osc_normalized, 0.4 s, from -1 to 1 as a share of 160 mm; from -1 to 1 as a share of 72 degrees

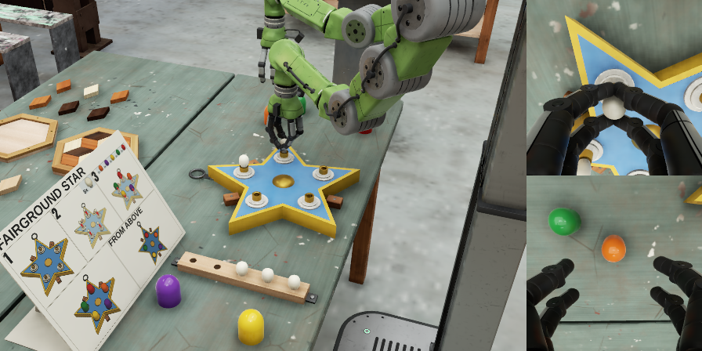R 559 -388 176, 0 0 -100, 0 100 0, 82, tips 18 -49 147, 18 49 147, -18 49 147, -18 -49 147. L 442 -139 93, 0 0 -100, -96 28 0, 0, tips 19 4 146, 18 -6 146, -18 -6 146, -18 5 146. Base. Camera 30 1187 941, 28 -77 -57, -94 -34 0

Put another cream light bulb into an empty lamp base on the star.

[0.000, 0.000, 0.000, 0.000, 0.000, 0.000, -0.30, 0.000, 0.000, 0.000, 0.000, 0.000, 0.000, 0.000, 0.000, 0.000, 0.000, 0.000, 0.000, -0.001, -0.002, -0.002, 0.001, 0.001, -0.273, 1.00, 0.001, -0.024, -0.015, 0.000, 0.034, -0.024, 0.000, 0.036, -0.026, 0.000, -0.033, -0.027, 0.000, 0.000, 0.000]
